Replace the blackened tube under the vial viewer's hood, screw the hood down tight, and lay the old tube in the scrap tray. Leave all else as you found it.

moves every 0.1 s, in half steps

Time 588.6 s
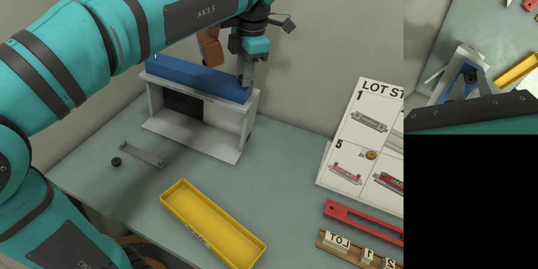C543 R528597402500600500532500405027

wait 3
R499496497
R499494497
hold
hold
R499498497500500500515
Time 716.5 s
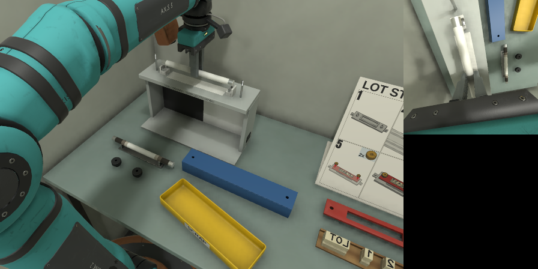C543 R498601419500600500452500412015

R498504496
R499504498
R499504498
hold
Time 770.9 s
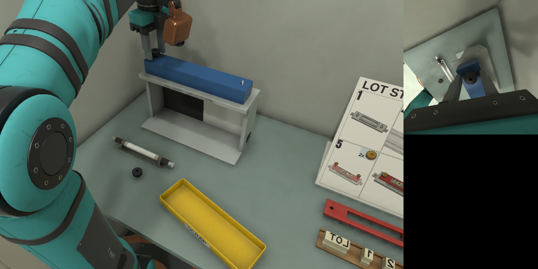C543 R468596435500600500555500584042

R499498498502382499500
R499498498502382499500
R499498496502380499500
R499498496500380500500
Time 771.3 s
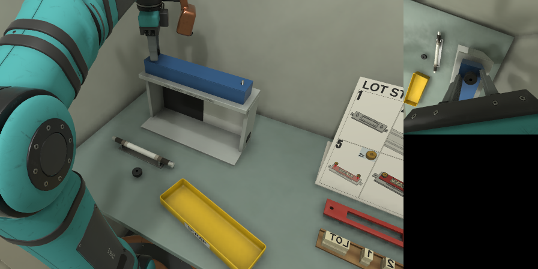C543 R468596435500600501489500599042

R500498498500380500500
R500498498500380500500
R501498498500380500500
R499496497500380500500
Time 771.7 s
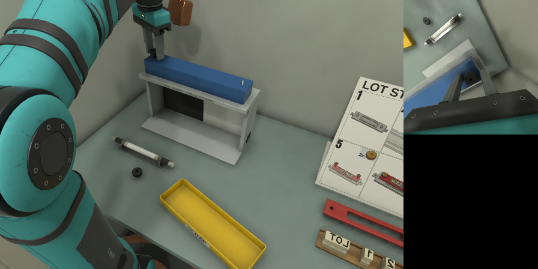C543 R468596435500600500428500570042

R500496497501380498500
R500498497502380499500
R501498497500380500500
R499498498500382500500
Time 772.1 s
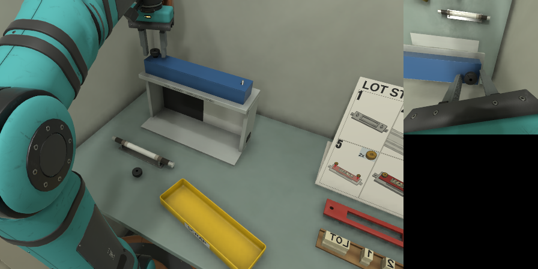C543 R468596435500600500400500508042

R500498500500382500500
R500498498500396500500
R500498498500430500500
hold
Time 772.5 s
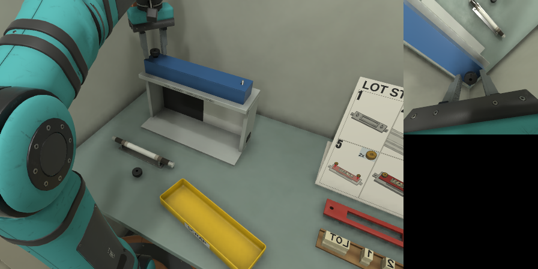C543 R468596435500600500410500456042

hold
hold
hold
R499498497500500500496
hold
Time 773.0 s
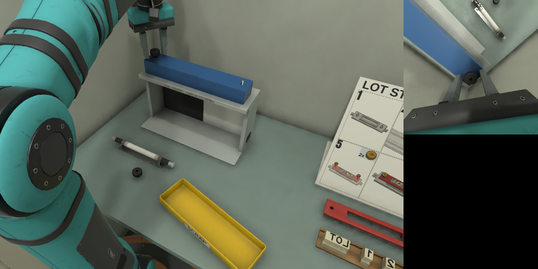C543 R468596435500600500411500454038

hold
R499498497500500500496
hold
R501498498500500500496
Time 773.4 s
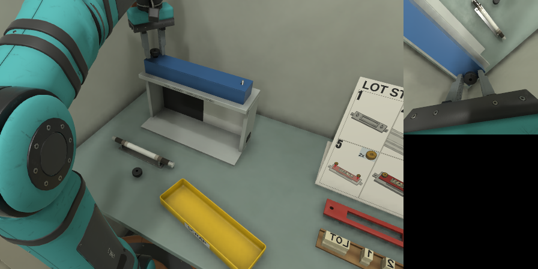C543 R468596435500600500411500454030

hold
R501498498500500500496
hold
R499498497500500500496
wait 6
R499498497502512501500
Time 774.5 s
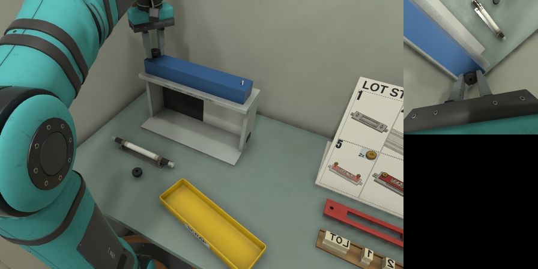C543 R468596435500600500411500454027

R499498497502542501500
R501498498502574501500
R501498498500594500500
R501498498500602500500
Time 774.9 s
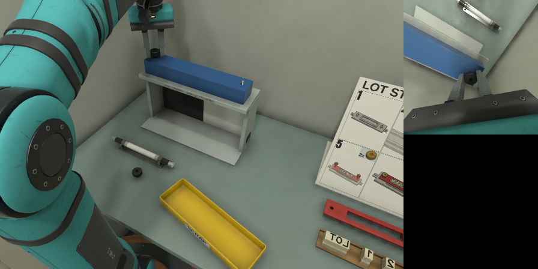C543 R468596435500600501401500485027

R500498498500602500500
R500498498500604500500
R500498498500604500500
R499498498501604502500
